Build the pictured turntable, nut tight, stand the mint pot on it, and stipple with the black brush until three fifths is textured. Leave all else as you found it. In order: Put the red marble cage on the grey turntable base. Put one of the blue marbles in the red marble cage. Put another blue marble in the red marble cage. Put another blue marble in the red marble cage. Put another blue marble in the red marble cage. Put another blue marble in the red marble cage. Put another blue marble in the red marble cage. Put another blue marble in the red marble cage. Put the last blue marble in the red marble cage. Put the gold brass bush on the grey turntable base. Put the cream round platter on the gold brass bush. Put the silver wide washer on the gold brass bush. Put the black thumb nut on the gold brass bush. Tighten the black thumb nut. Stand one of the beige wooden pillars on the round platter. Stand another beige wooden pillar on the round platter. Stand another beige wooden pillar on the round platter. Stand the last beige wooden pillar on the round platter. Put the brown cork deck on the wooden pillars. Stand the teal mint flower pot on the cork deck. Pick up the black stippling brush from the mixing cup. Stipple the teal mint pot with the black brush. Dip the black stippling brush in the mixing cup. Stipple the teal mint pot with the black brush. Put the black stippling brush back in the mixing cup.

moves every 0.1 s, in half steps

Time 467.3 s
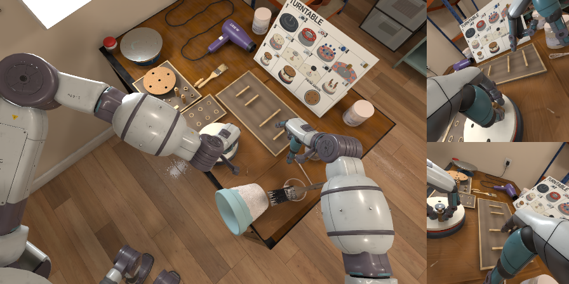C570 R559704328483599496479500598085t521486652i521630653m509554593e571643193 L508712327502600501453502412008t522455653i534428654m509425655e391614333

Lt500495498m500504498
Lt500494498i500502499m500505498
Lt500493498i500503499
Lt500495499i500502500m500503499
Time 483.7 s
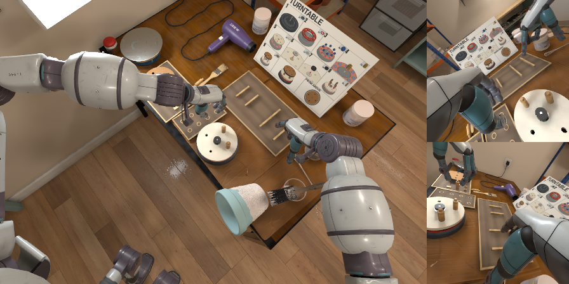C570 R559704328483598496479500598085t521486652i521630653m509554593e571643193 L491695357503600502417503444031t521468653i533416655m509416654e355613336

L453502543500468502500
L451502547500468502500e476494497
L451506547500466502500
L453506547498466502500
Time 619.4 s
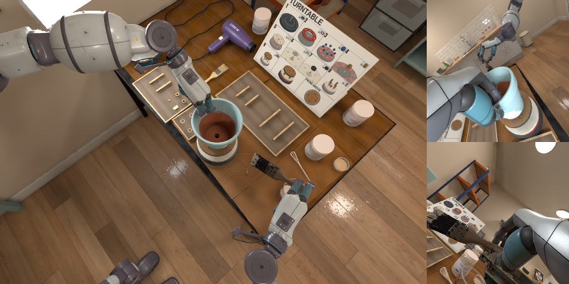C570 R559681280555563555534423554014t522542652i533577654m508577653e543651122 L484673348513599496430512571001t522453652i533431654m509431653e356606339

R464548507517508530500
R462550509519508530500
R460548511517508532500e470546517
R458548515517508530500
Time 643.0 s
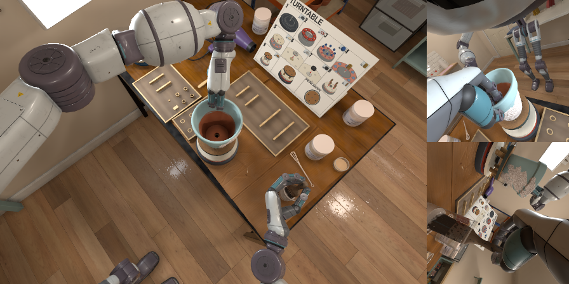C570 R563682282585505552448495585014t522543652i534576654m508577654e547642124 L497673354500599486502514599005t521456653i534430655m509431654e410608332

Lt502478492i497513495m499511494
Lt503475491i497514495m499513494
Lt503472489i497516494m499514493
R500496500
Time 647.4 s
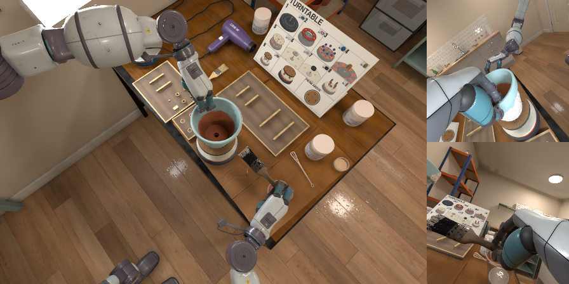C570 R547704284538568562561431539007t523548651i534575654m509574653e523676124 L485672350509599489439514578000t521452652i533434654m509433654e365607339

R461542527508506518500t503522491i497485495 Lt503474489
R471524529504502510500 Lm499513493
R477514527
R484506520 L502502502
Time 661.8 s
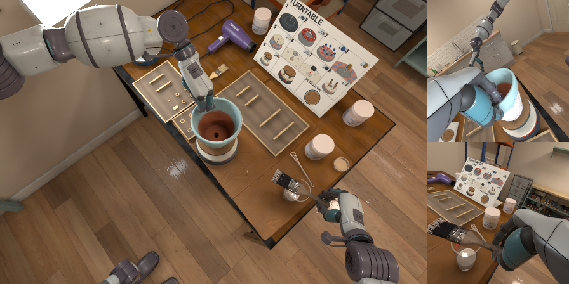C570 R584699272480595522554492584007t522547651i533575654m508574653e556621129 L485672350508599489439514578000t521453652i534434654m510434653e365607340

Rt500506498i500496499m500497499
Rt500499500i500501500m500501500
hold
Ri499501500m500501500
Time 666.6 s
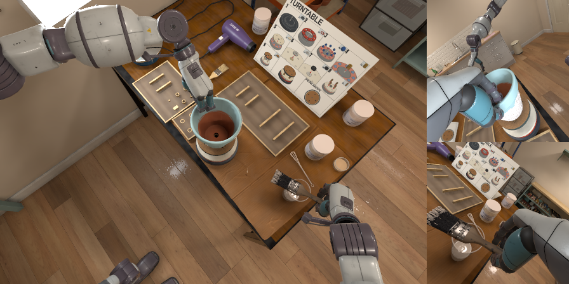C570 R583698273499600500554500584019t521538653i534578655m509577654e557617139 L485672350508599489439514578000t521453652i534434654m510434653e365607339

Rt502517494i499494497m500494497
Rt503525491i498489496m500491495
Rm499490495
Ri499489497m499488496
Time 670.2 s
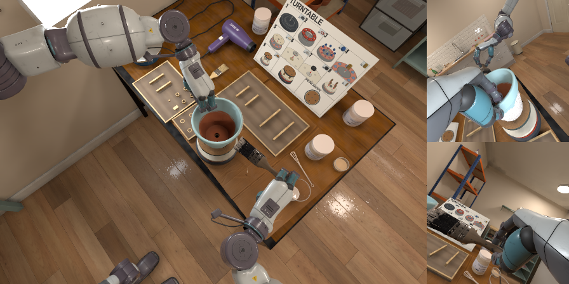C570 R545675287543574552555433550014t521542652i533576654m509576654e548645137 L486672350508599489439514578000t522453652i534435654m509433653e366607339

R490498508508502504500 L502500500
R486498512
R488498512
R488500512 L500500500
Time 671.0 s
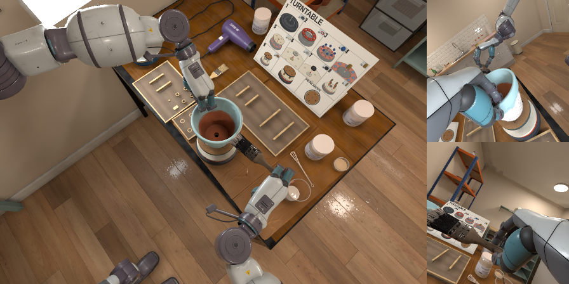C570 R542675290543572554556432546014t520542652i533576654m509576654e546648140 L486672350508599489439514578000t521453652i533435654m509434653e366607340

R512506484
R512538484506500506500
R502570492512502514500t503521493m499488494 Lt502477491i497510496m499511493
R490588504514502516500e472550497
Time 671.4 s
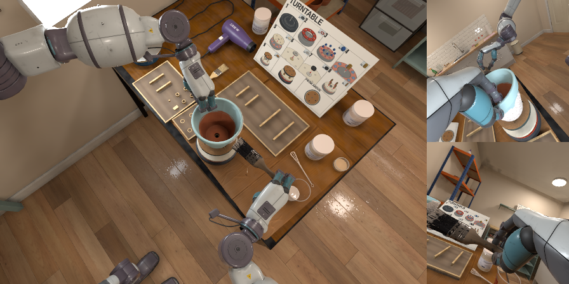C570 R543684288539572558560433543014t521542652i533576654m508576654e545650136 L486672350508599489439514578000t521453652i533435654m509434653e366607340

R482578514514502514500 L500500500t502476490m499512493
R480546518510502510500 Lt502479492i498509497m498510495
R482516514 Lt502476490i498511496m498511494
R486496512 Lt502479492i499509496m498510495
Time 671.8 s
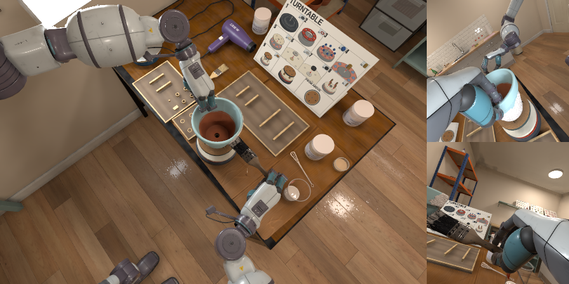C570 R540692291536570561564434538014t521541652i533576653m508575653e541658138 L486672350508599489439514578000t521453652i532434654m509434653e366607340

R488498508 Lt503476490i498511495m499512493
R492498504 Lt504473489i498512495m498513493
R496498502
R506502492e506490490 Lm498512493
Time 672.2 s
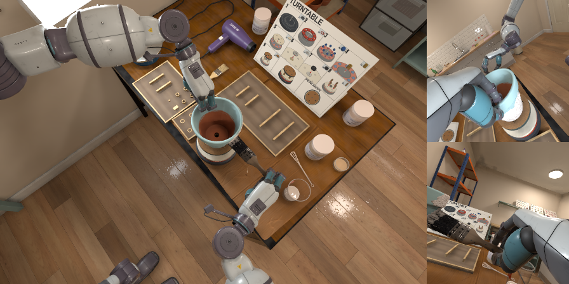C570 R539691292536570561564434538014t520541652i533576653m508575653e540658140 L486672350508599489439514578000t521453652i533435654m509434653e366607340

R516506484 Lm499513492
R514518486
R500530494 Lt502479492i498509496m498510495
R488536502500502500500 Lt501481493i498508497m498508496
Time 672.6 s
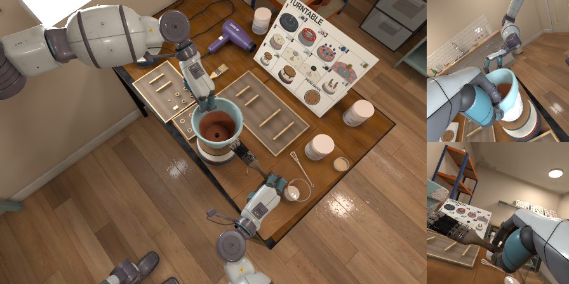C570 R540696290536570561564434538014t521541652i533576653m508575653e540658137 L486672350508599489439514578000t521453652i533435654m510434653e366607339

R488532504 Lt502480492i498508496
R488518508e492512514 Lt502481493i499508497
R488504510
R488496512m500490496 Lt502480493m498509495
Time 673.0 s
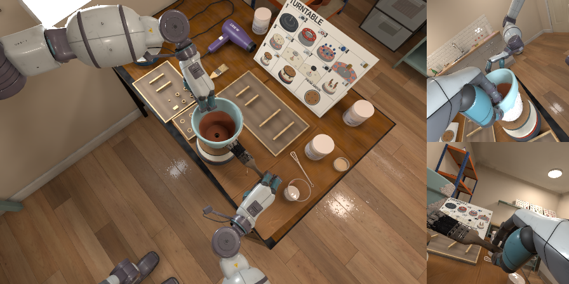C570 R537699291537570561565434538014t521541652i533576653m508575653e538661140 L486672350508599489439514578000t521453652i533434654m510434653e366607340

R490496510 Lt502482493
R494496506 Lt502481493m499509495
R498498502 Lt503478491i498509496m499511494
R508502494 Lt503474490i498510496
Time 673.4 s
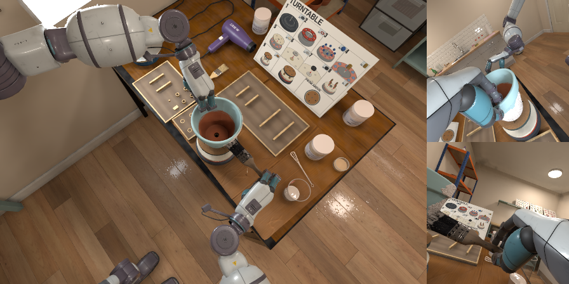C570 R537698292537571561565434538014t520542652i533576653m508576653e538662141 L486672350508599489439514578000t521454652i533435654m509434653e366607340

R518504484 Lt503472488i497511495m498512493
R522504479e508488480 Lt503475490i498510496m499511494
R518504482 Lt502480493i498508497m499510495
Lt503477491i499509496m499511494
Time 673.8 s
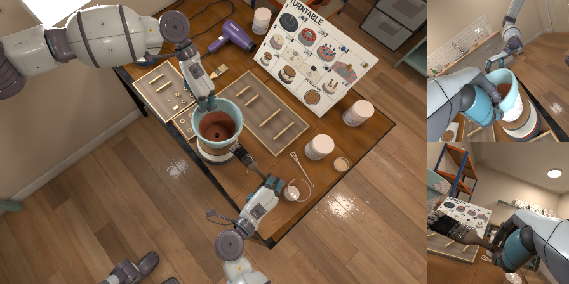C570 R540699289537570561565434538014t521542652i533576653m508576653e539660138 L486672350508599489439514578000t521453652i533435654m509434653e366607339

Lt502478492m499510495
R500500500 Lt502480492i499508496
Lt503477491i498510496m499511494
Lt502481493i498508497m499508496
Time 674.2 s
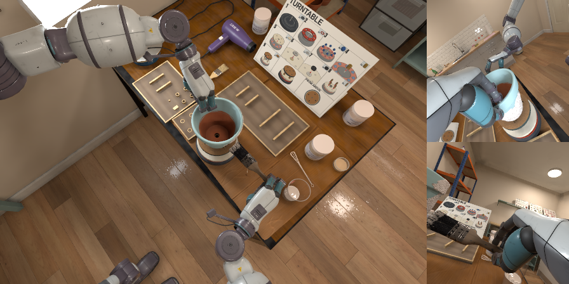C570 R540699289537570561565434538014t521542652i533576653m508576653e539660137 L486672350508599489439514578000t521453652i533434654m509434653e366607340

hold
R500502500
R498514508502498502500
R496526516502494504500
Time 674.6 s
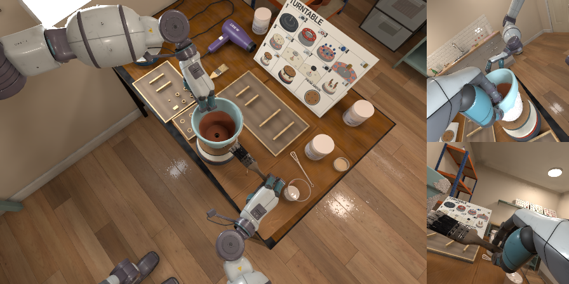C570 R540701290536570562565434538014t521542652i533576653m508576653e538660137 L486672350508599489439514578000t521453652i533434654m509434653e366607340

R496534520502490504500t504523492
R496532520504490504500e496504510
R492522518
R488506516
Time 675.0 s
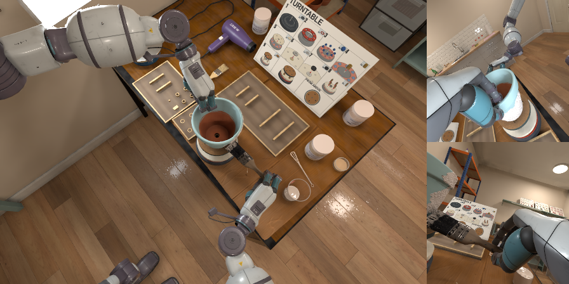C570 R539706294531570564564435540014t521542652i533576653m508576653e537662139 L486672350508599489439514578000t521453652i533434654m510434653e366607339

R486498512
R488496510
R492496506
R496498502500498500500 Lt502478491i498509496m498510495
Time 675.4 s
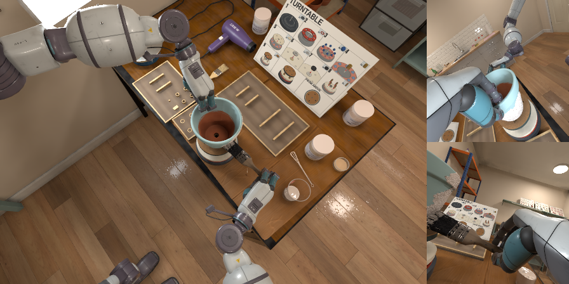C570 R537706295531570564564435540014t520542652i533576653m508576653e537663141 L486672350508599489439514578000t521454652i533435654m509434653e366607339

R506502494 Lt503475490i498510496m498511494
R516504486 L502500496500498500500t503472488i498511495m498512493
R518504484 L498500494500490500500m499513493
L492500492500482500500
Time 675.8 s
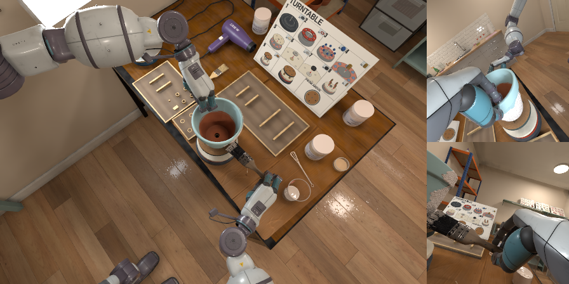C570 R540707293531570564564435541014t521542652i533576653m508576653e537662139 L485672349509599489436514576000t520453652i532435654m509434653e365607339

R500500494500502500500 L486500488500474500500
R496500496 L484502486500470500500t503475490i498510496m498511494
R494500494500504500500 L486500484500468500500t503480492i499508497m498509495
R494498494e502500502 L488500486500468500500
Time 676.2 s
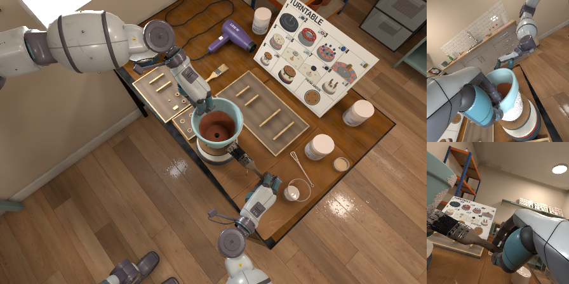C570 R539707292532570564564435540014t521542652i533576653m508576653e537663138 L483672346511599491422514561000t520453652i533435654m509433654e355606339

R494500492500504502500 L490500486500472500500t504477491i499509496m499512493
R498500494 L490500488500476500500t503478492m499512494
R498500496500502500500 L494500492t503480493i498508497m499511495
L498500496500494500500t502481493m499510495
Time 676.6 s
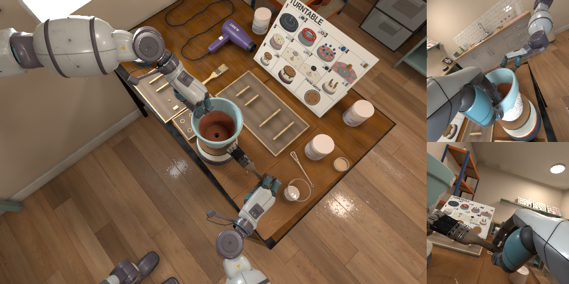C570 R539707291533570563565435539014t521542652i533576653m508576653e537663138 L481672344512599493415514550000t521453652i533434654m509433654e347604338

hold
hold
hold
hold
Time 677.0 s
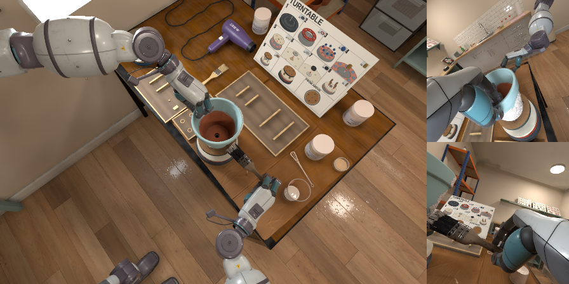C570 R539707291533570563565435539014t521542652i533576653m508576653e537663138 L481672344512599493414514550000t521453652i533434654m509433654e347604338

R492500500500504500500
R486498500500506500500
R482498504
R488496510500502498500
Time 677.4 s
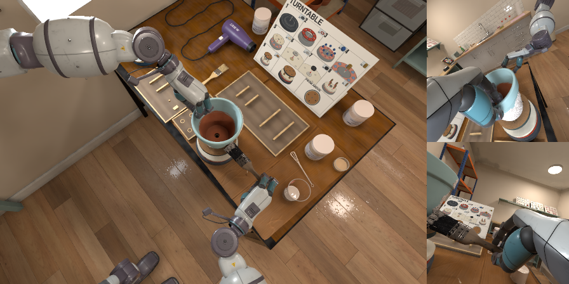C570 R536706291535570562566435537014t521542652i533576653m508576653e536665139 L481672344512599493414514550000t521453652i533434654m509433654e347604338

R488496512
R490496510
hold
R496498502 Lt503478491i498509496m498510494
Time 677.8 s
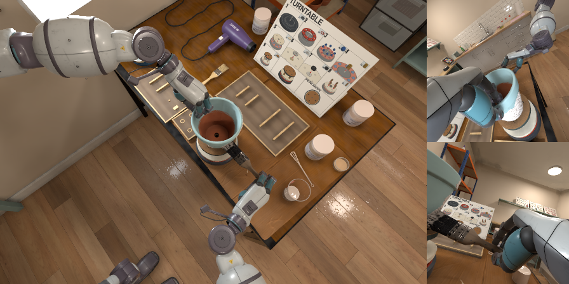C570 R535706293536570562566434537014t521542652i533576653m508576653e535666141 L481672345512599493414514550000t521453652i533435654m509434653e347604338

R506502492 Lt503475490i498510496m498511494
R516502484e508488484 Lt504472488i498511495m498513493
R516492482 Lm499514492
R508474486500502502500
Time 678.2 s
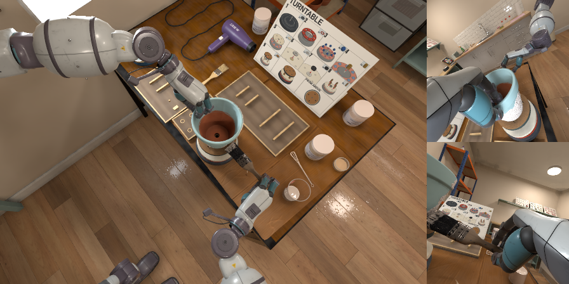C570 R537705290535570562566434537014t521542652i533576653m508576653e536664139 L481672344512599493414514550000t520453652i532435654m509433653e347604338

R502466490
R500464494500502500500
R496474502500502500500
R490486508e502498514
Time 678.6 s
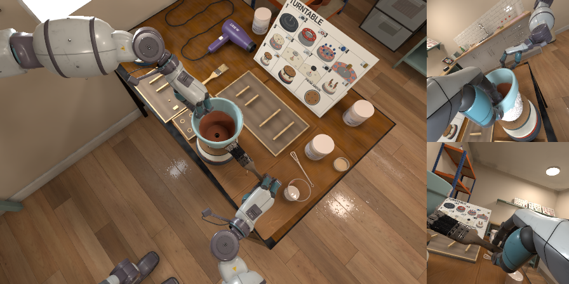C570 R537699289536570561567435536014t521542652i533576653m508576653e537662138 L481672344512599493414514550000t521453652i533434654m510433653e347604338

R488494512
R488498512 L500500502
hold
R498498502
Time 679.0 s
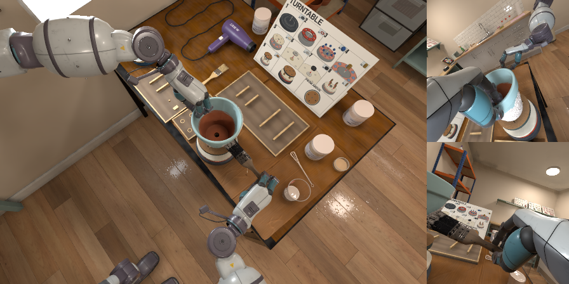C570 R535699291536570561567435536011t521544651i533575653m508575653e537663140 L481672345512599493414514550000t521453652i532435654m510434653e347604338

R508502492i499489497m500488495
R518504482 Lm498513494
R522492481e512484480
R516472490500498500500
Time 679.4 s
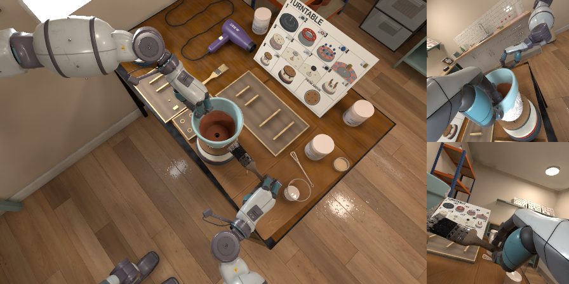C570 R538698288536570561567435536008t522545651i534573653m509574653e538662137 L481672344512599493414514550000t521453652i532435654m510434653e347604338

R512462498
R508464500500498500500
R500476506
R492486510
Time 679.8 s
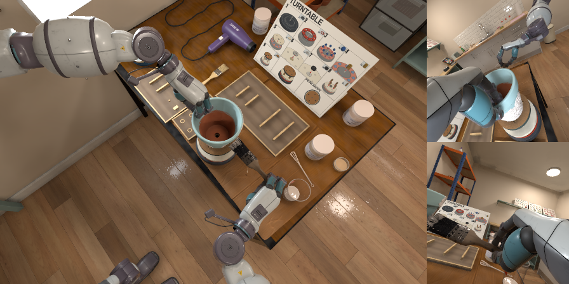C570 R539692288535570561566435537008t522545651i534573653m509574653e540658136 L481672344512599493414514550000t521453652i532435654m510434654e347604338

R486496512e500500516
R488496512
hold
R498500500
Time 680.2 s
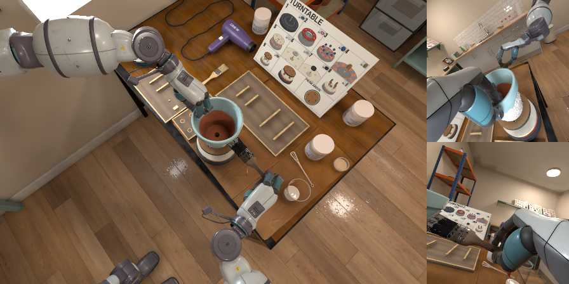C570 R537691290536570561566434537008t522545651i534573653m509574653e540658139 L481672345512599493414514550000t521453652i532435654m510434654e347604338

R508502490
R518500482500498500500
R523476477496498494500
R522442483490498490500e526456485
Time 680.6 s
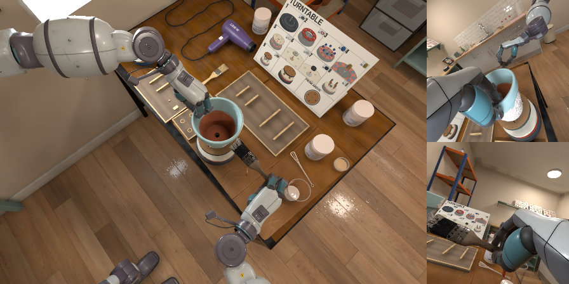C570 R540690287536571561565434538008t522545651i534573653m509574653e541657135 L481672344512599493414514550000t521453652i532435654m510434654e347604338

R518418492486498486500
R510416500484498486500e530446511
R498448506488498490500
R490476512
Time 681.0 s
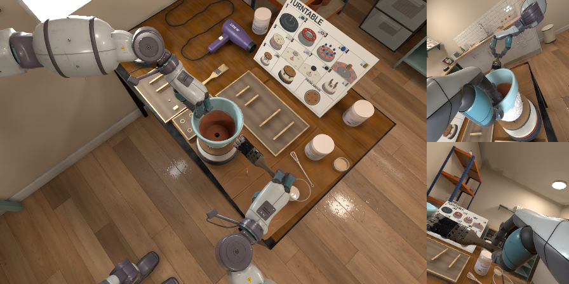C570 R542675287542573554558433546008t522545651i534573653m509574653e546647136 L481672345512599493414514550000t521453652i532435654m510434654e347604338

R486502514
R490500512
R492500508
R496498502
